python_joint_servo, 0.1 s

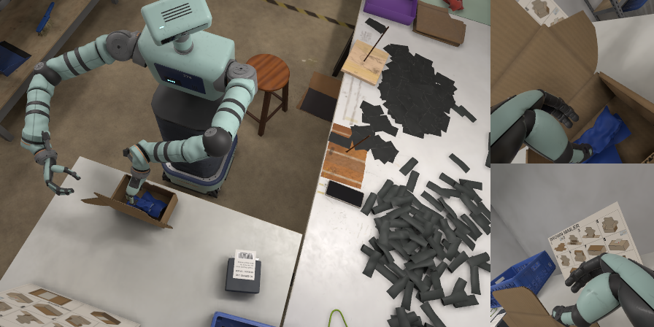R joints 55 66 -36 92 134 -32 38, 621 -173 998, -2 97 -24, 100 2 -1, 31, tips 13 17 104, 18 61 105, 4 61 105. L joints 114 31 -106 98 79 -72 124, 549 -21 846, 0 0 -100, -100 4 0, 34, tips 12 -16 104, 18 -63 105, 3 -63 105. Torso joints 174. Base. Camera 819 379 1992, -42 -4 -91, -30 95 10
right.servo_j([0.953, 1.145, -0.624, 1.611, 2.344, -0.553, 0.655])
right.gripper.move(0.031)
right.move_thumb(0.013, 0.017, 0.104)
right.move_index(0.018, 0.061, 0.105)
right.move_middle(0.004, 0.061, 0.105)
left.servo_j([1.996, 0.540, -1.851, 1.704, 1.380, -1.251, 2.165])
left.gripper.move(0.034)
left.move_thumb(0.012, -0.016, 0.104)
left.move_index(0.018, -0.063, 0.105)
left.move_middle(0.003, -0.063, 0.105)
torso.move(0.174)
base.move(0.000, 0.000, 0.000)

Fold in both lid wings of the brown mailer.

right.servo_j([1.027, 1.156, -0.741, 1.658, 2.213, -0.411, 0.748])
right.move_thumb(0.013, 0.018, 0.105)
left.servo_j([2.064, 0.524, -1.863, 1.806, 1.417, -1.304, 2.284])
left.gripper.move(0.029)
left.move_thumb(0.012, -0.020, 0.104)
left.move_index(0.018, -0.060, 0.105)
left.move_middle(0.003, -0.062, 0.105)
torso.move(0.172)
